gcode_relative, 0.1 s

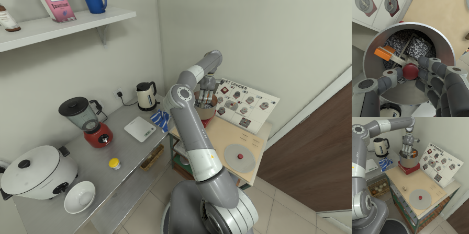R 721 0 1134, -4 1 -100, -100 7 4, 32, tips 0 -28 176, 30 24 177, 0 27 178, -30 23 178. Base. Camera 18 162 1745, 64 4 -76, 6 -100 0

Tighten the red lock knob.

G91 G1 X0.5 Y-0.3 Z-0.1 A0.0 B0.2 C-9.3 S16.7
M100 (thumb) 0.0 -2.2 1.0
M100 (middle) 0.0 2.2 0.8
